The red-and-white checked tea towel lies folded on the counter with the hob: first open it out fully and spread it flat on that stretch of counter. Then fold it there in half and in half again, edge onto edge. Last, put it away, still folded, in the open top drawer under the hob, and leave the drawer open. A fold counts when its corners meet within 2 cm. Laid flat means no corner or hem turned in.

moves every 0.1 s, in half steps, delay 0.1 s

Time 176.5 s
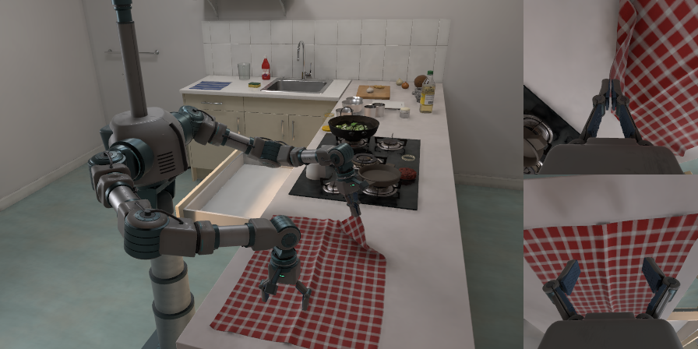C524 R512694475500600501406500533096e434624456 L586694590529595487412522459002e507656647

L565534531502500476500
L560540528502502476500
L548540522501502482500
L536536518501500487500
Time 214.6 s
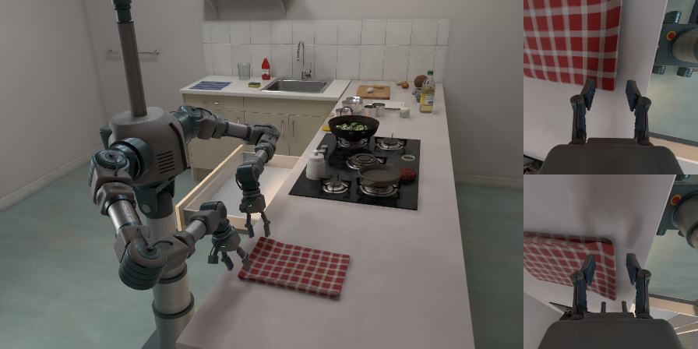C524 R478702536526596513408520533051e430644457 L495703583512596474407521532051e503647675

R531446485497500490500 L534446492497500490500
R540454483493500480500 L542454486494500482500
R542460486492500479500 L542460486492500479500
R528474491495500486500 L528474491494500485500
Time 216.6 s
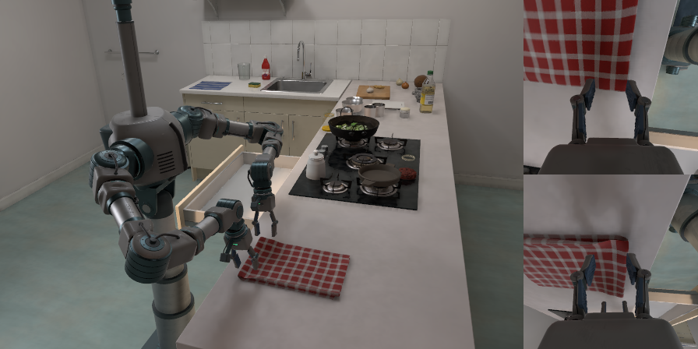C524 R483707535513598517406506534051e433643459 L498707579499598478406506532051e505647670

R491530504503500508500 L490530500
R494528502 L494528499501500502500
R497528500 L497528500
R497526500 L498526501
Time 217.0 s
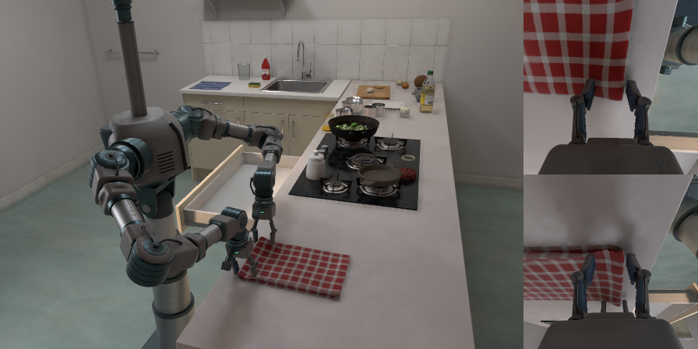C524 R482714535509598519406502534050e433647460 L497714579495598479405502532051e505650669

R498514501 L498514501
hold
L497508502
hold
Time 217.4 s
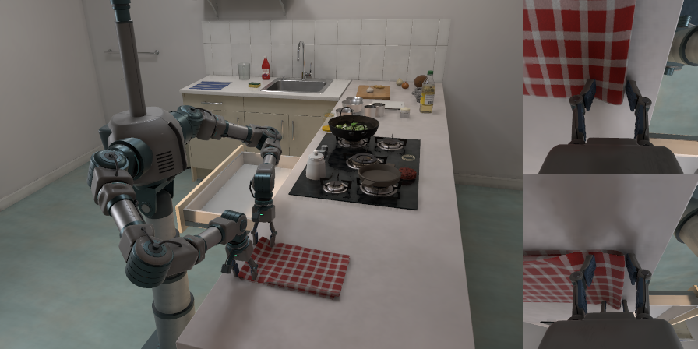C524 R482714536510598519406503534051e433647460 L497715579497598479405504532052e504651669

R498510501501500502488 L497508502501500502488
L498510504
R497512502500500500478 L498512504501500504478
R498514501 L500514503
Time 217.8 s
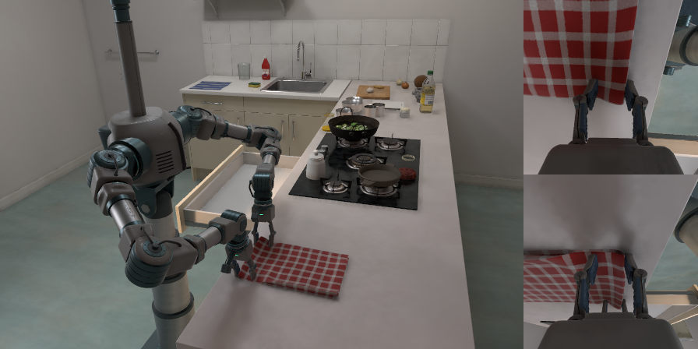C524 R482714536511598519406504534031e433647460 L497714579497598478406505532031e504651669

R499514498500500503490 L495516504502500503490
R500514500501500504490 L495516504502500503490
R497514502501500504490 L494516505502500506490
R494514502501500504490 L494516505502500506490
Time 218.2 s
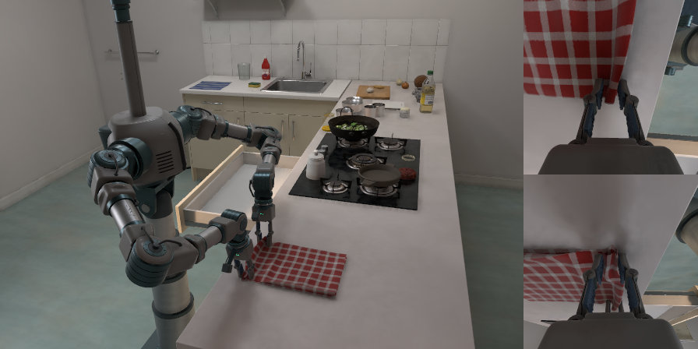C524 R483714536511598519406504533018e433647460 L498714579498598478406505532018e504651669

R493514500501500504491 L495516504504500505491
R493514500501500504492 L495516504502500503491
R493514500500500503494 L498516504502500503493
R494510499500500503495 L499514506502500503494
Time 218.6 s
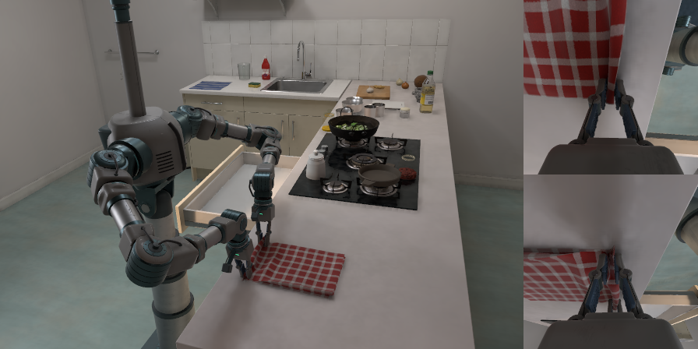C524 R483714536511598519406505533007e433647460 L497714579497598478406504533012e504651669

R494508499 L501510504502500503494
R496504501 L501508504501500502495
R494502499 L501504504501500502495
R497498500 L501502504501500502495
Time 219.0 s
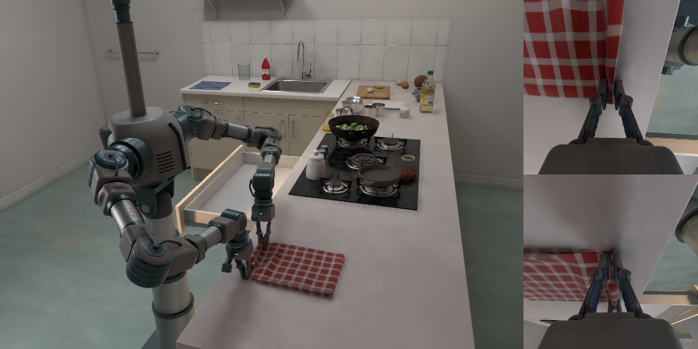C524 R482714536511598519406504533007e433647460 L497714579496598479406503533009e504651669

R497496500 L501500504
hold
L500500503
hold
hold
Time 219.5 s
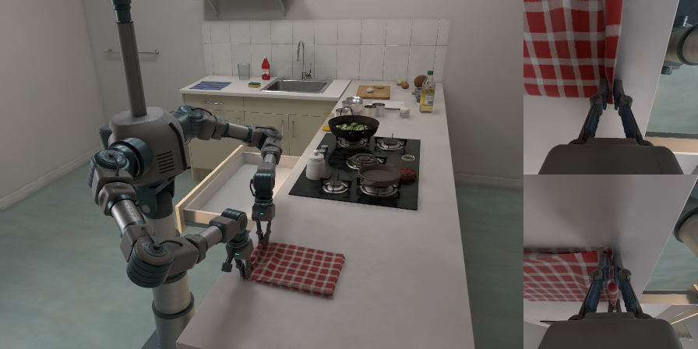C524 R482713536510598519406503533007e433647460 L497714579495598479406503533008e504650669

R505462496499500498500 L507462500500500497500e510476497
R511424495499500496500 L515424497498500494500
R515406494498500494500 L518406494498500494500
R515406494498500494500e512448493 L516406495498498494500
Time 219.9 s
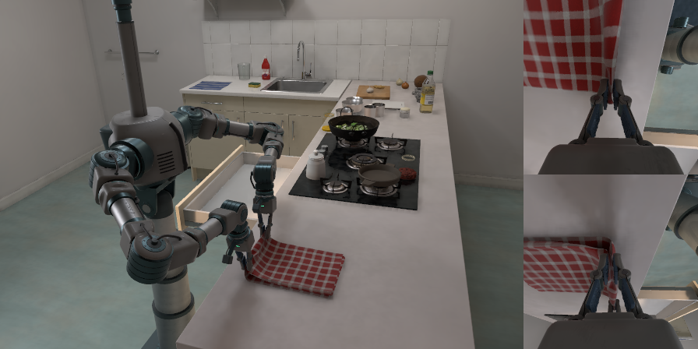C524 R484701535512598518406506533007e433641458 L500702578499597478406506533007e507644670

R518404494497500492500 L518404494498500494500
R520404493498500494500 L521402492500500493500
R524400492498500494500 L524398492500500493500
R527396490498500494500 L526396491498500494500
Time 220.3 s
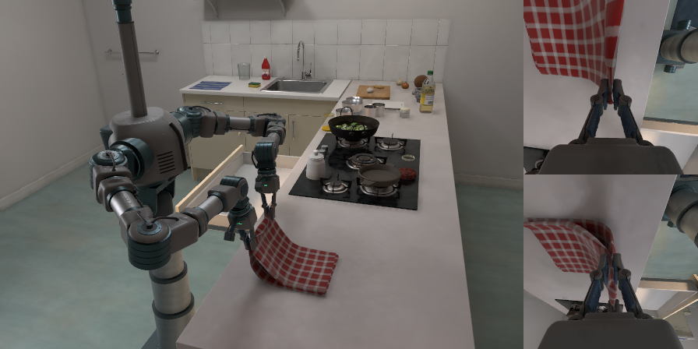C524 R489681533517597517406511533007e435630457 L505681576504597476406512532007e510634668

R530394490497500492500 L530396490498500494500
R531394492497500492500 L530396490498500494500e511444485
R533394491497500492500 L533396491497500492500
R536396491496500491500 L535396494497500490500
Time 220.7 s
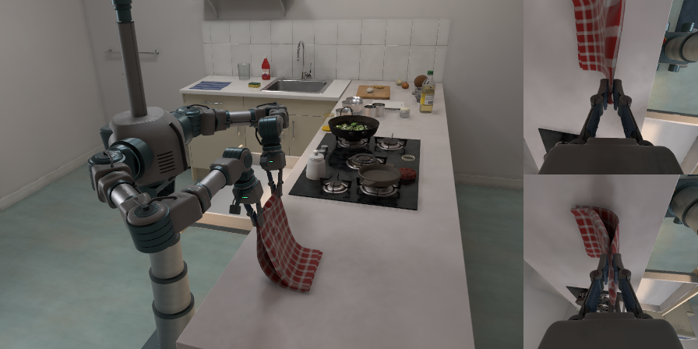C524 R496658531523596514407517533007e438619458 L512658574509596474407517532007e512622666

R540400493496500488500 L538398494496500488500
R542400494495500486500 L542398494495500486500
R544398495494500485500 L544400495497500485500
R542406496494500485500e515450521 L542408496497500485500
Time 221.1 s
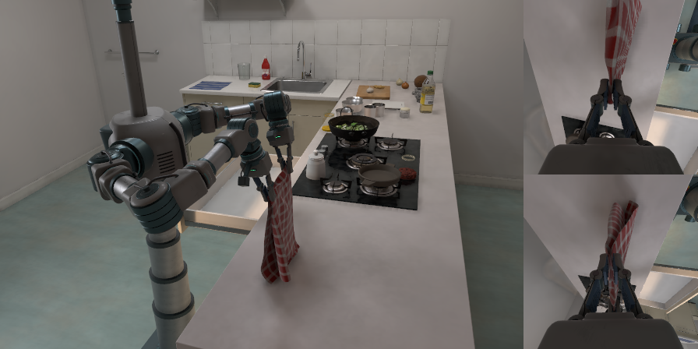C524 R507634529533594511409528532007e442608462 L523634572519594471409528532006e512612663

R525442497497500490500 L526442498497500490500
R506478498 L507478500
hold
hold
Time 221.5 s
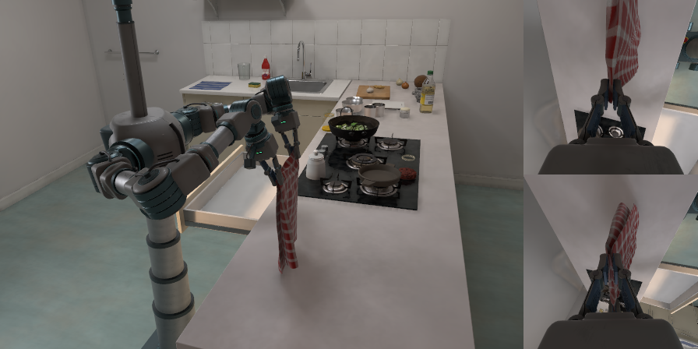C524 R510629529535593510410531532007e443604463 L525630572521593471410531532005e512609662

L497498502499498498490
hold
L497496502500500500500
R496498501
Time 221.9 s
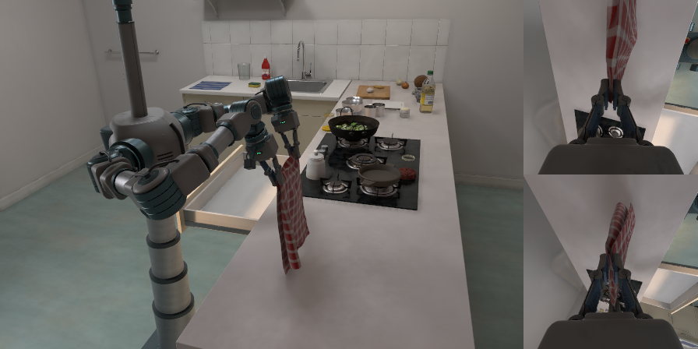C524 R510629529536593510410531532007e443604463 L525630572522593470410531531005e512609662

hold
L497498500
R497498500
hold
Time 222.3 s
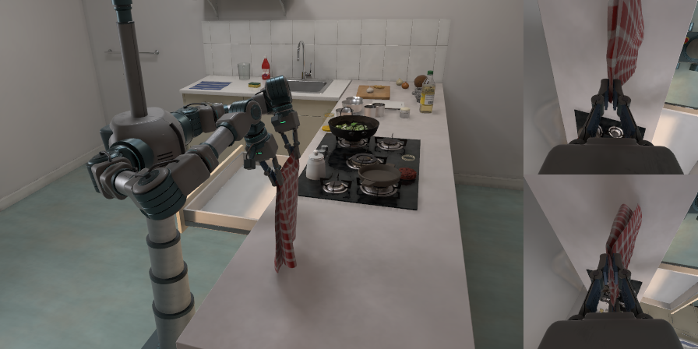C524 R509629529535593510410531532007e443604463 L525630572522593470410531531005e512609662

hold
hold
hold
hold
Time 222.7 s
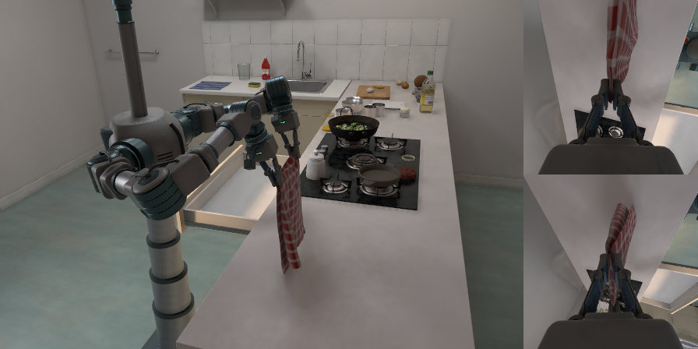C524 R510630529535593510410531532007e443604463 L525630572522593470410531531005e512609662

hold
hold
hold
hold
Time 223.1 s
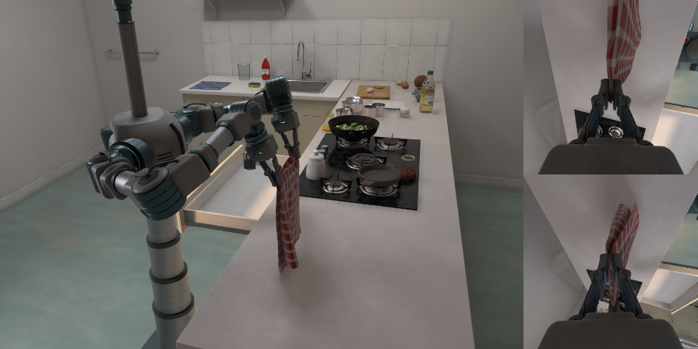C524 R510629529535593510410531532007e443604463 L525630572522593470410531531005e512609662

hold
hold
hold
hold
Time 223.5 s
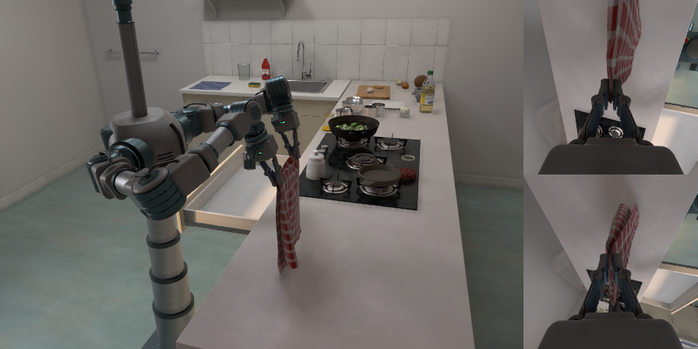C524 R510629529535593510410531532007e443604463 L525630572522593470410531531005e512609662

hold
hold
hold
hold
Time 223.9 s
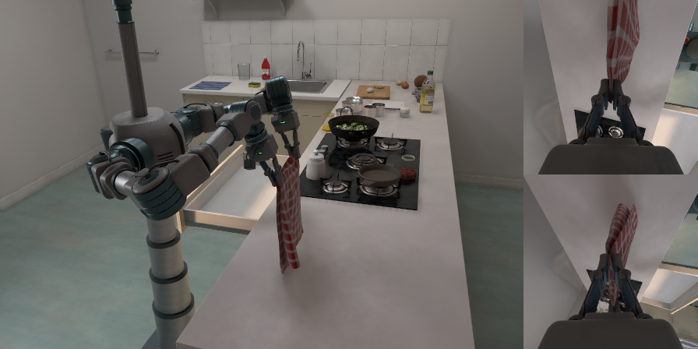C524 R510630529535593510410531532007e443604463 L525630572522593470410531531005e512609662

hold
hold
hold
hold
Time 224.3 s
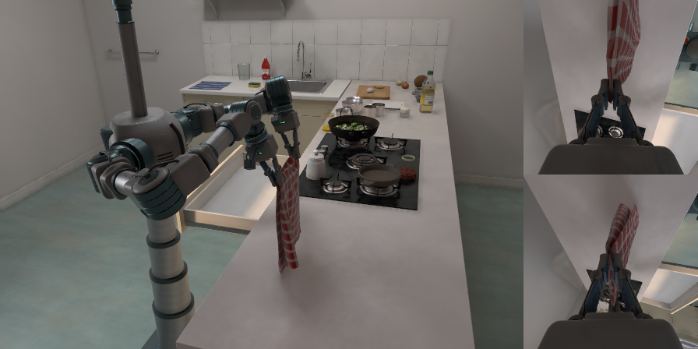C524 R510630529535593510410531532007e443604463 L525630572522593470410531531005e512609662

hold
hold
hold
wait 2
B498501504
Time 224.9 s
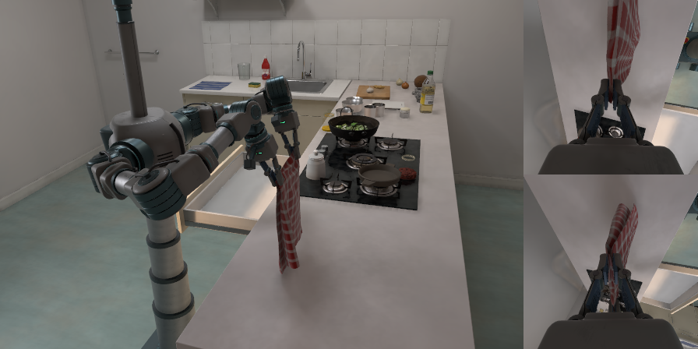C524 R510630529535593510410531532007e443604463 L525630572522593470410531531005e512609662

B494504516
B487508531
B481511545
B476513556
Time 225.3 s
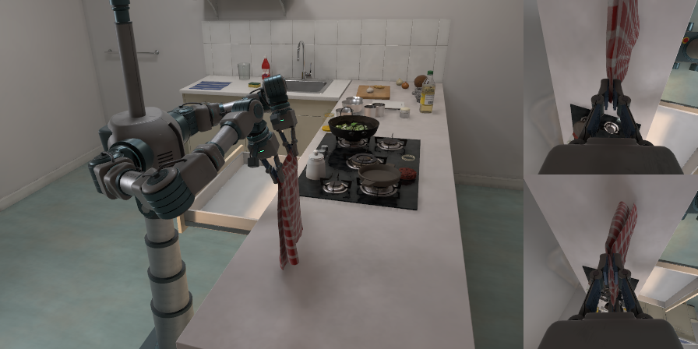C524 R510630540534593514408530524007e450604472 L522630585524593473408531524005e501609676

B473515564
B471516570
B470516571
B471515569
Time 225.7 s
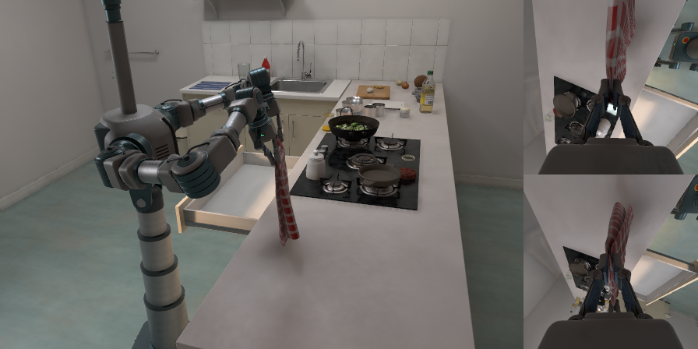C524 R507630579531593520405531502006e462604493 L508630626530593478405531502005e472609704

B474513562
B478511552
B483509540
B489506525
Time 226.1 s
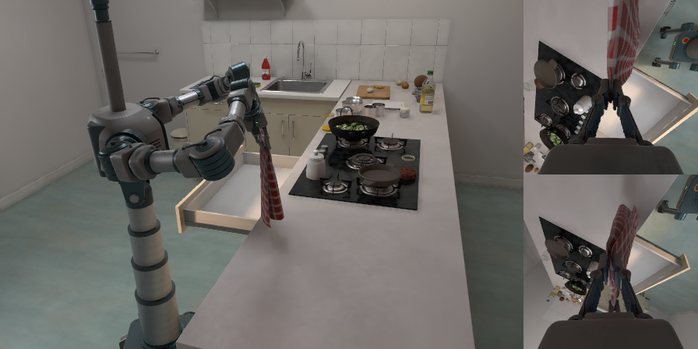C524 R500629600528593524406531490006e469604510 L495630646533593482406531489005e445609720

B496502511
B501501508
B503502514
B504504525
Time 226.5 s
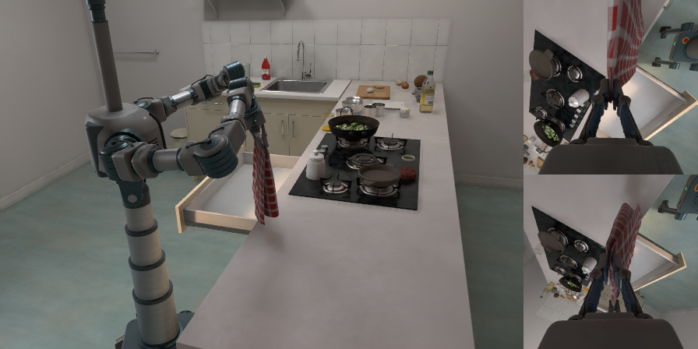C524 R500630603527593526406531486006e471604514 L494630649533593485406531486005e440609722

B505505535
B507507545
B508508553
B509509561
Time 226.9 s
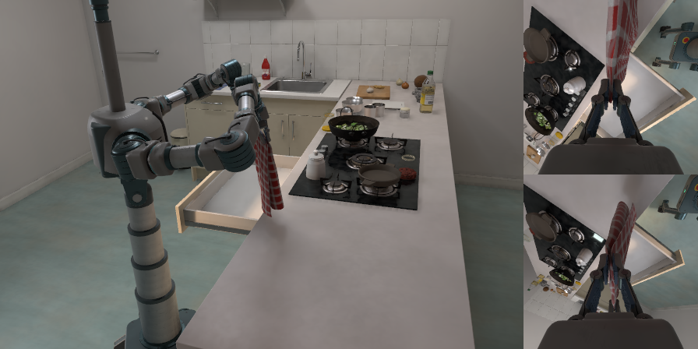C524 R501629622523593529409531474006e485604531 L489630667535593489409531473005e426609733

B509509567
B510509573
B511510577
B511511580
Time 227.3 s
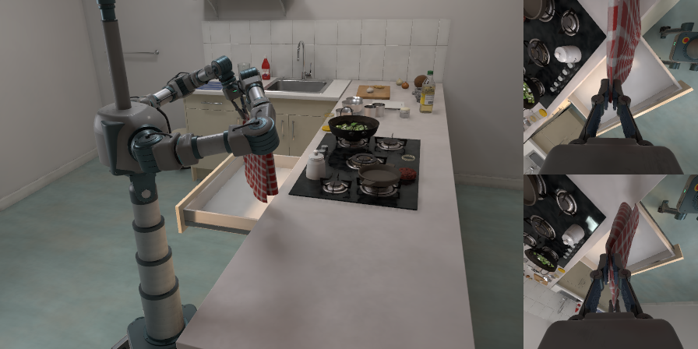C524 R498629657515593534418531452006e502604560 L475630697537593498418531452005e401609745

B511511580
B511511580
B511511579
B511511576
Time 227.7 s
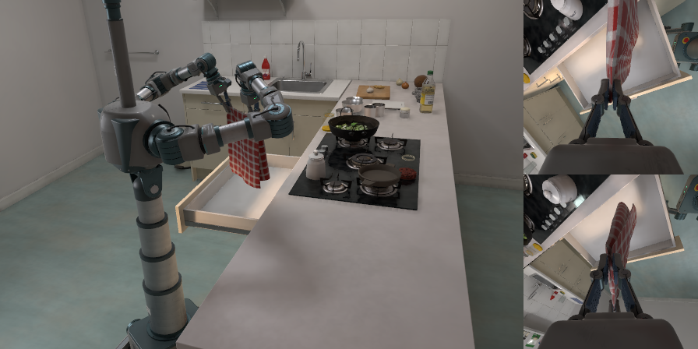C524 R488630685508593536429531436006e514604596 L457630720536593505430531436005e371609751

B510510572
B509509566
B509508559
B508507551
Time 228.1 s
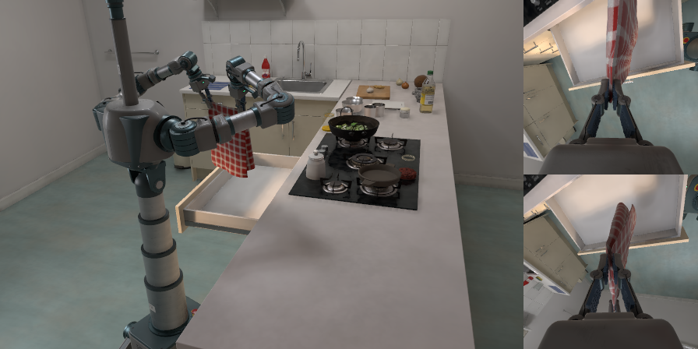C524 R473629710501593537444531423006e516604628 L435630738535593512444531423005e346609751

B506506543
B504504534
B503503523
B502502513
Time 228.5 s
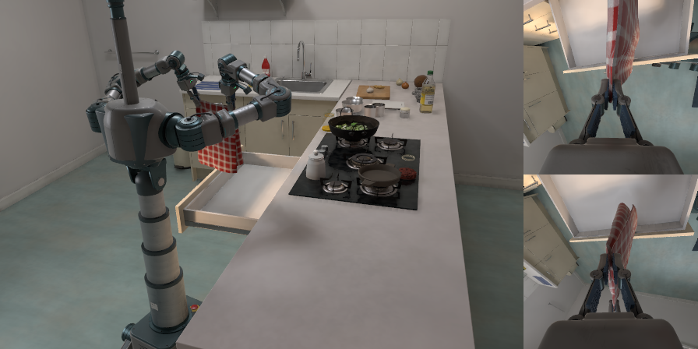C524 R463629722497593537452531418006e515604644 L423630745533593516453531417005e333609749

hold
hold
hold
hold
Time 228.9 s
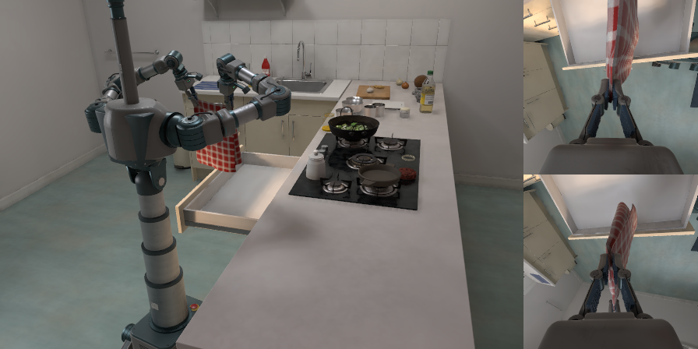C524 R463629722497593537453531417006e515604645 L422630746533593516453531417005e332609749

hold
hold
hold
hold
hold
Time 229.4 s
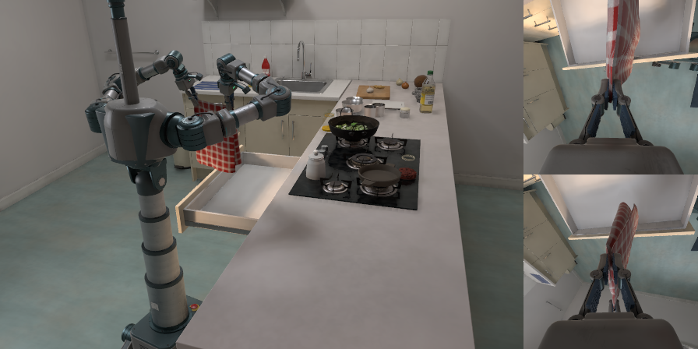C524 R463630722497593537453531418006e515604645 L422630746533593516453531417005e332609749

hold
hold
hold
R532514524502496499500 L529512519502496499500
R565530551505492496500 L560528541506492498500
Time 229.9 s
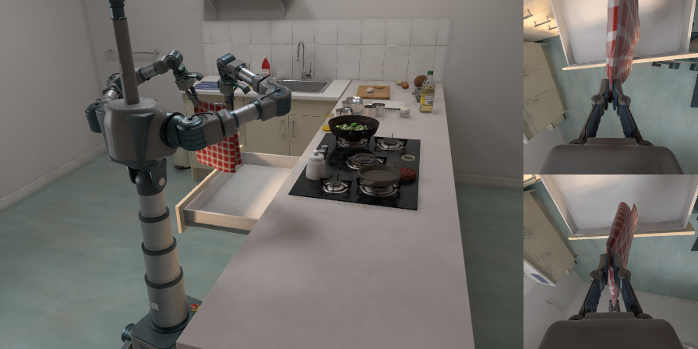C524 R463630723497593537453531417006e515605645 L423630746533593517454531417005e334609749

R583538563506492498500 L576538553508492497500
R585538564508492497500 L576538553508492497500
R582536561508492497500 L572534551506492495500
R578534559506492495500 L570532548508490494500
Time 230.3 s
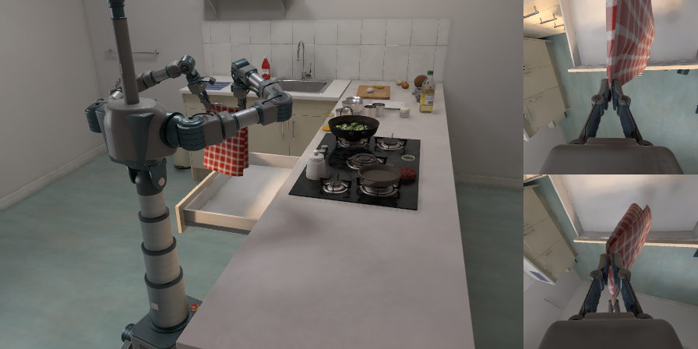C524 R480638737496592540459535416006e516612645 L439639757533592521459534416005e346613749

R575534559506492495500 L568534549509490496500
R577536560509492496500 L567536550509492496500
R576538563509492496500 L565538551508492494500
R573542563508492494500 L562540551508490494500
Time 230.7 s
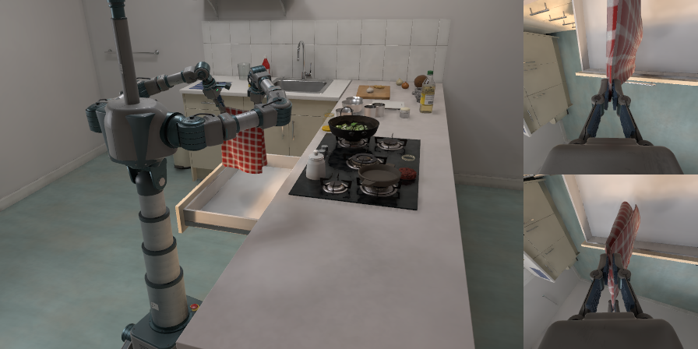C524 R497647750495590544465539415006e514617650 L454647768533590528465539415005e360616747

R565546559508492494500 L557544550508492497500
R557552555506494495500 L550552550508494497500
R543560548505498496500 L537560547
R528570541505500496500 L525570541505498496500
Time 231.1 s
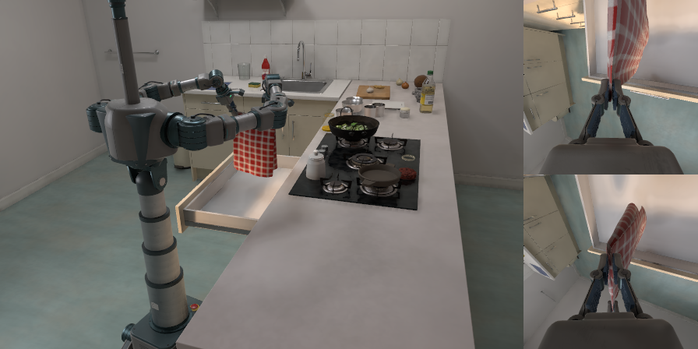C524 R511658763494588547470543415006e508622659 L467658779533589533469543415005e372621744

R513578521503500498500 L508578524
R499584496499500498500 L494584499499500498500
R486578461494500499500 L483578463494500502500
R477568432491500502500 L473570433490498503500
